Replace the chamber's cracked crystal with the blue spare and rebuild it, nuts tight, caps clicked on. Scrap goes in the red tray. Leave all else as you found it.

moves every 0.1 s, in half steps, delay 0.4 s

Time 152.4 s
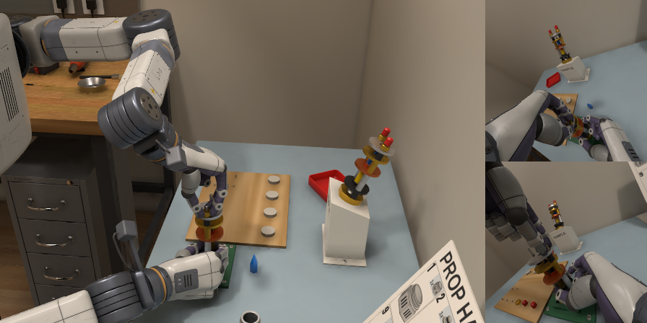C530 R483653437515536592599488489007t522531624i517563625m506543572r490540564l479539558e380639355 L482628434502600501418503442005t514464624i524444625m507443624r490458556l478459551e453576501

Lt501495499i500502499m500502499
L504502498500504500500t500501500i500499500m500499500r500501500l500501500
L504502498500516500500t500503500i500498500m501497500r500501500l500501500
L504500500501532502500t500505500i499496500m500496500
L505500502499552503500
L505498502498572501500t500502500
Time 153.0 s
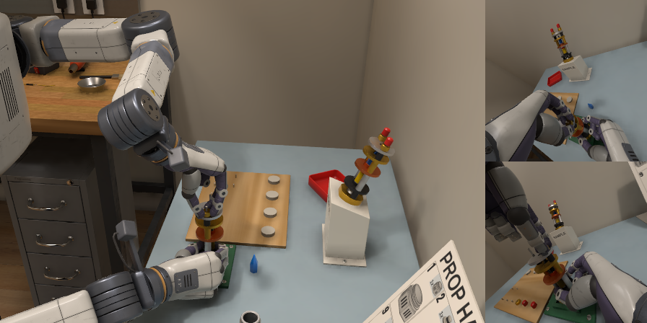C530 R483653437515536592599488488007t522531624i517563625m506543572r490540564l479539558e380639355 L482628434502600502419503442006t515464624i524443625m506443625r490458556l478458551e453576501

L505500502500592500500i500498500e525514588
L504500500500604500500r500501502l501501503
L505504502501608502500r500501506
L505502502498610501500r500501505l501501506
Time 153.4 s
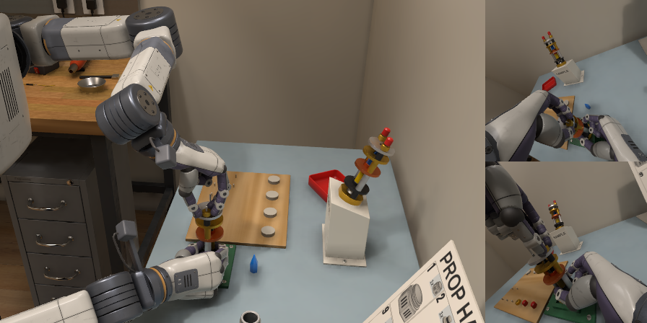C530 R483653437515536592599488489007t522531624i517563625m506543572r490540564l479539558e380639355 L482628434502600501406502466015t515469624i523439625m506439625r490459556l478459551e456574510

L505504502498610501500
L505504502498606501500r500499504
L507504501501600502500l500500502
L508502498499594503500l500500502
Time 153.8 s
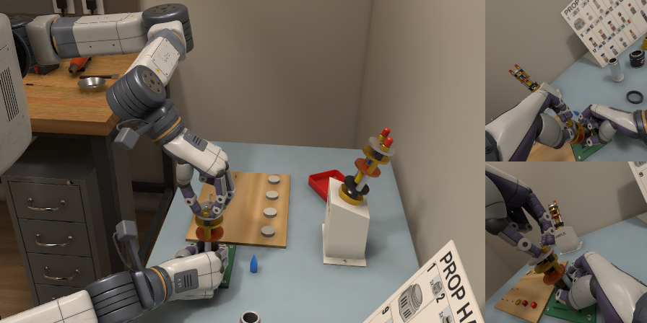C530 R483653437515536592599488488007t522531624i517563625m506543572r490540564l479539558e380639355 L482628434502600500406502535015t515469624i523438625m506438625r490460560l478460554e460579529

L508502498499592503500r500500502
L508504498498590501500
L506504499500592500500r500501501
L506504499500600500500e499526440
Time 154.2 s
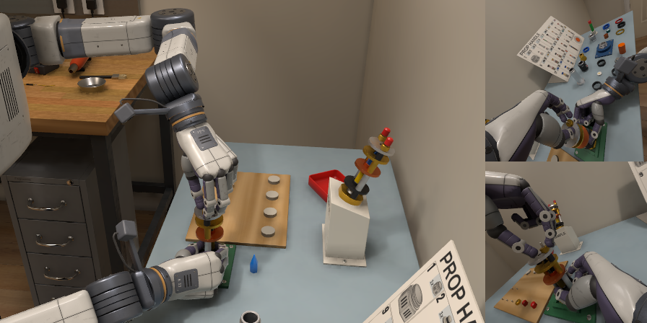C530 R483653437515536592599488488007t522531624i517563625m506543572r490540564l479539558e380639355 L482628434501600499453501588015t515469624i523437625m506438625r490459564l479461558e460585539

L505504497500608500500e497502414
L505504497500608500500
L504506495500600500500t500499500i500501500e486470384
L504506498500582500500t500495500i500505500m500504500
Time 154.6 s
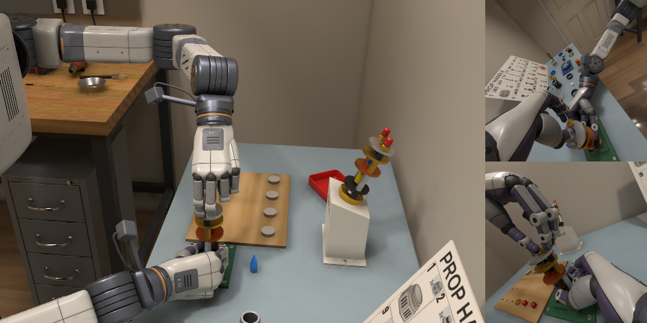C530 R483653437515536592599488488007t522531624i517563625m506543572r490540564l479539558e380639355 L482628434500600498513502599015t515468624i523437625m506438625r490460566l478461559e460592532

L506506499500562500500e477472411
L504506500500540500500t500495500i500505500m500504500
Lt500501500i500506500
L506506499502496499500t500498499i500502499m500501500
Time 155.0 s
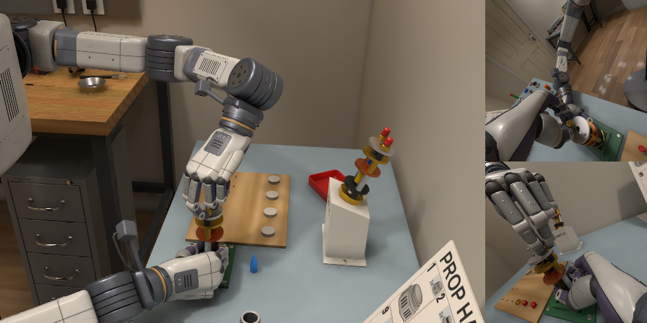C530 R483653437515536592599488489007t522531624i517563625m506543572r490540564l479539558e380639355 L482628434498600498574502568015t515468624i523438625m506438625r490460566l478461559e458588511

L506504499502478499500t501492497i500503498m500502499r500500499
L505504502500460500500t501487496i499504498m500504498r500500497l501500497
L504504500500442500500e522508588
L504504500498422501500t501492498i499504499r500500497
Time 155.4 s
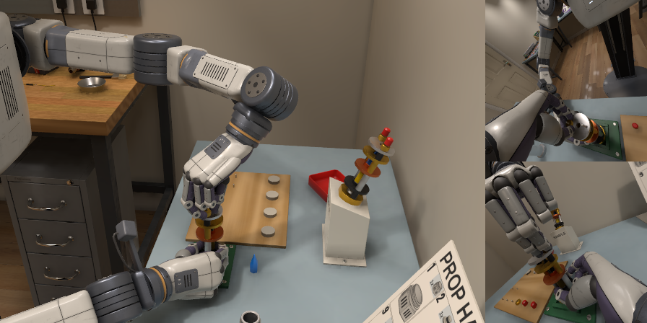C530 R483653437515536592599488489007t522531624i517563625m506543572r490540564l479539558e380639356 L482628434498600498587502548008t515466625i524443626m506442625r490460566l478461559e456586504

L504504500500408500500r500500497l501500498e515492609
L503504501498400501500t502492497i499505498l500500498
L502504499498400501500t502491497r500500497l500500498e501452585
L504502498498406501500t502489497i498506498m499505498r500500497l500500498e494428559
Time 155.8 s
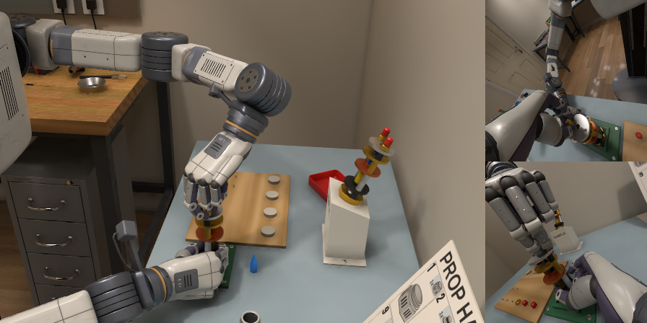C530 R483653437515536592599488488007t522531624i517563625m506543572r490540564l479539558e380639355 L483629434499600499569501573006t515463624i524443626m507442625r490460563l479461557e459588519

L504502498498414501500l500499498
L504502498498418501500r500499498l500499498
L504504498498422501500r499499498
L503504496499422503500e492456484
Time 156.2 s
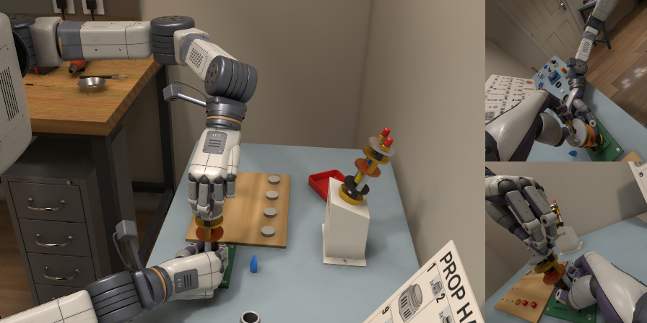C530 R483653437515536592599488488007t522531624i517563625m506543572r490540564l479539558e380639355 L482629434501600498508502600006t515463624i524443625m507442625r491460560l479461554e460579536

L503504496501420502500i499507497r499499499l500499499e502502477
L504504495501410502500e505516462
L504504495500400500500
L504504495500396500500t502489496r500498499
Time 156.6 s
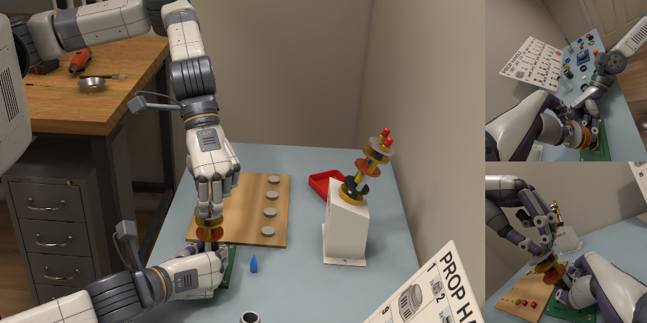C530 R483653437515536592599488489007t522531624i517563625m506543572r490540564l479539558e380639355 L482629434502600498455502589005t515463624i524442626m506442625r490459557l479460552e457566537

L504504495500394500500e487482408
L507504496500396500500e489510403
L504502495502396499500e491548403
L505504497501406502500
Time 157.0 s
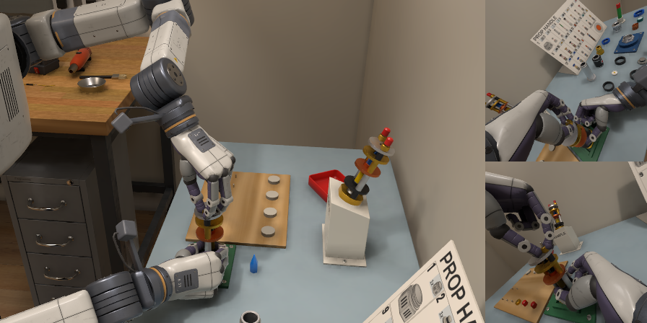C530 R483653437515536592599488489007t522531624i517563625m506543572r490540564l479539558e380639355 L482629434502600499411502546005t515463624i524443625m506443625r490459557l478459551e458567526

L505504497501420502500
L504504498501440502500
L504504498501458502500
L504504500501478502500
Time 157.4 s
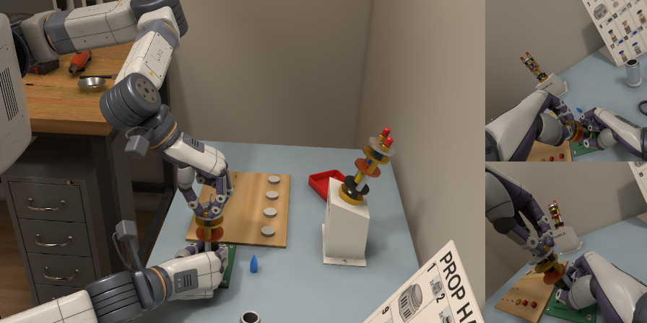C530 R483653437515536592599488488007t522531624i517563625m506543572r490540564l479539558e380639355 L482628434503600500401503486005t514464624i524444625m506443625r490457556l478459551e456569513

L504504500501490502500
hold
hold
L504502498501502502500t502492498i499504499m500503499
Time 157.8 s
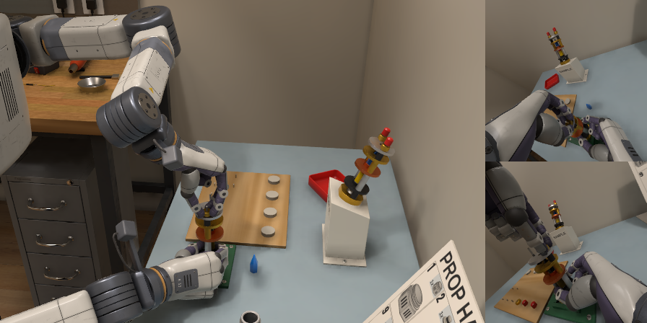C530 R483653437515536592599488489007t522531624i517563625m506543572r490540564l479539558e380639355 L482628433503600501418503443005t514464624i524444625m506443625r490457556l478459551e453575501

L504502498501508502500t501498500i500501500m500501500
L504500498501522502500t500501500i500499500m500499500
L504500500500538500500t500504500i500497500m500497500
L504500500500560500500
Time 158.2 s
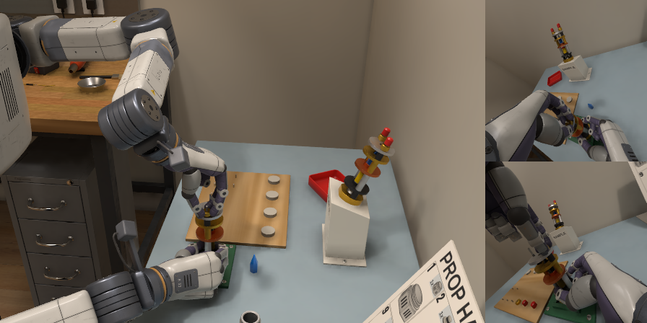C530 R483653437515536592599488489007t522531624i517563625m506543572r490540564l479539558e380639355 L482629434502600501419503442005t514464624i524444625m506443625r490457556l478459551e453575500

L503500501500578500500e524508578
L504500503499596503500m500499500
L505502502499606503500
L505502502500610500500
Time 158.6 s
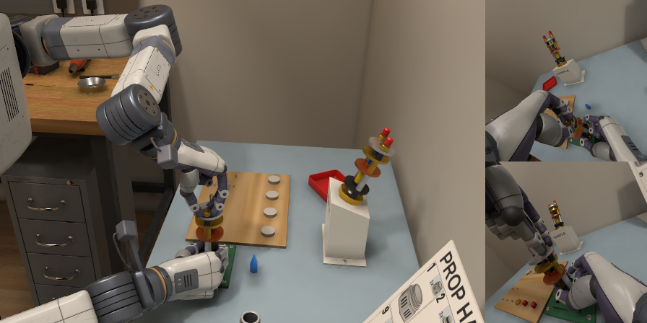C530 R483653437515536592599488489007t522531624i517563625m506543572r490540564l479539558e380639355 L482628433502600501407503463011t514467624i524441625m506440625r490457556l478459551e455574507

L504504500500610500500i500499500m500499500r500502504l500501504
L505504502498608501500t500501500i500498500r500501504l500501503e504524583
L507502501499602503500r500502507l501502506
L507502501499594503500t501501500l501501504
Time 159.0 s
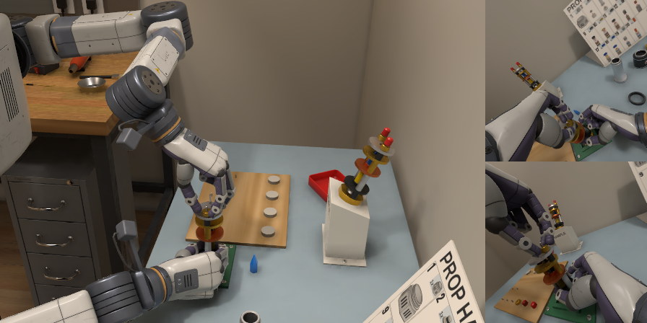C530 R483653437515536592599488489007t522531624i517563625m506543572r490540564l479539558e380639355 L482628434502600500405502532013t514468624i524440625m506439625r490457556l478459551e459577525

L508502498498592501500r500501505l501501504
L506504499498590501500r500500502
L506504499500592500500r500500502l500500502
L506504499500594500500
